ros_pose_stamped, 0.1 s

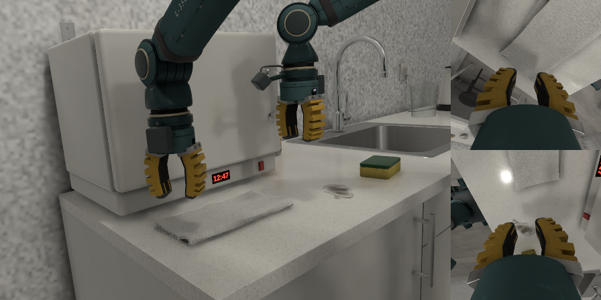R 621 73 132, 1 0 -100, 100 -3 1, 33. L 664 326 78, 0 -1 -100, -81 -58 0, 33. Camera 170 618 244, 77 -61 -19, -63 -77 -7
right_pose: {position: {x: 0.6214, y: 0.0733, z: 0.1321}, orientation: {x: 0.717, y: 0.697, z: 0.003, w: 0.002}}
right_gripper: {position: 0.0325}
left_pose: {position: {x: 0.6638, y: 0.3260, z: 0.0778}, orientation: {x: 0.890, y: -0.456, z: 0.001, w: 0.003}}
left_gripper: {position: 0.0325}

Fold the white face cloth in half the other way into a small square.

right_pose: {position: {x: 0.6119, y: 0.0474, z: 0.1442}, orientation: {x: 0.717, y: 0.697, z: 0.003, w: 0.002}}
right_gripper: {position: 0.0585}
left_pose: {position: {x: 0.6627, y: 0.3284, z: 0.0689}, orientation: {x: 0.954, y: -0.301, z: 0.001, w: 0.003}}
left_gripper: {position: 0.0310}
